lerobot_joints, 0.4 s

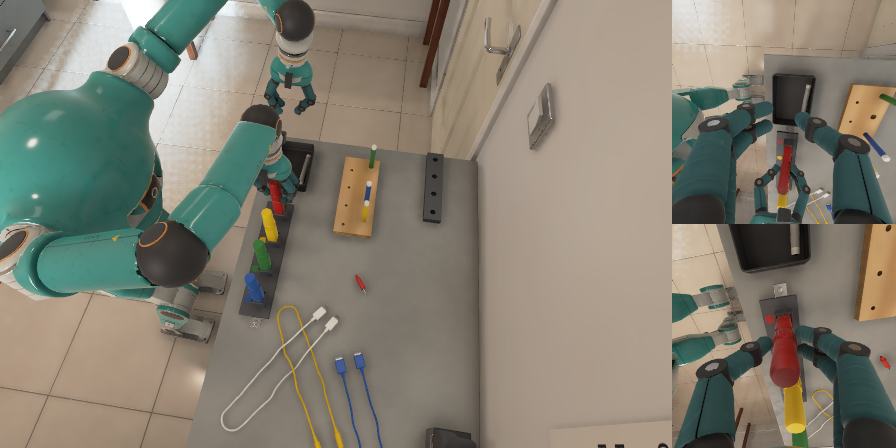R joints 146 37 -94 97 116 -77 91, 435 59 116, 0 0 -100, 100 -9 0, 26, tips 0 -21 145, 12 20 146, -12 22 146. L joints 143 86 -88 110 -59 101 56, 434 249 195, -13 0 -99, 99 0 -13, 24, tips 0 21 145, 12 -20 146, -12 -20 147. Torso joints 330. Base. Camera 639 -433 948, -6 46 -89, 99 15 2
{"right_j1.pos": 146.3, "right_j2.pos": 36.8, "right_j3.pos": -93.9, "right_j4.pos": 97.2, "right_j5.pos": 116.5, "right_j6.pos": -77.1, "right_j7.pos": 91.0, "right_grip.pos": 20, "right_thumb_x.pos": 0.0, "right_thumb_y.pos": -21.5, "right_thumb_z.pos": 144.5, "right_index_x.pos": 11.5, "right_index_y.pos": 20.4, "right_index_z.pos": 146.2, "right_middle_x.pos": -11.5, "right_middle_y.pos": 22.3, "right_middle_z.pos": 146.4, "left_j1.pos": 142.5, "left_j2.pos": 85.7, "left_j3.pos": -88.4, "left_j4.pos": 109.9, "left_j5.pos": -58.6, "left_j6.pos": 100.6, "left_j7.pos": 55.6, "left_grip.pos": 19, "left_thumb_x.pos": 0.0, "left_thumb_y.pos": 21.1, "left_thumb_z.pos": 145.3, "left_index_x.pos": 11.5, "left_index_y.pos": -20.0, "left_index_z.pos": 146.4, "left_middle_x.pos": -11.5, "left_middle_y.pos": -20.4, "left_middle_z.pos": 146.7, "t1.pos": 330.3, "forward.pos": 0.0, "left.pos": 0.0, "turn_left.pos": 0.0}

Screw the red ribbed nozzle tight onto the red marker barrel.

{"right_j1.pos": 141.3, "right_j2.pos": 37.1, "right_j3.pos": -87.3, "right_j4.pos": 97.1, "right_j5.pos": 112.2, "right_j6.pos": -82.3, "right_j7.pos": 41.6, "right_grip.pos": 24, "right_thumb_x.pos": 0.0, "right_thumb_y.pos": -23.5, "right_thumb_z.pos": 145.1, "right_index_x.pos": 11.5, "right_index_y.pos": 22.9, "right_index_z.pos": 146.2, "right_middle_x.pos": -11.5, "right_middle_y.pos": 22.7, "right_middle_z.pos": 146.4, "left_j1.pos": 142.6, "left_j2.pos": 85.7, "left_j3.pos": -88.3, "left_j4.pos": 109.8, "left_j5.pos": -58.6, "left_j6.pos": 100.6, "left_j7.pos": 55.6, "left_grip.pos": 19, "left_thumb_x.pos": 0.0, "left_thumb_y.pos": 21.5, "left_thumb_z.pos": 145.8, "left_index_x.pos": 11.5, "left_index_y.pos": -19.4, "left_index_z.pos": 146.3, "left_middle_x.pos": -11.5, "left_middle_y.pos": -20.3, "left_middle_z.pos": 146.7, "t1.pos": 329.8, "forward.pos": 0.0, "left.pos": 0.1, "turn_left.pos": 0.0}
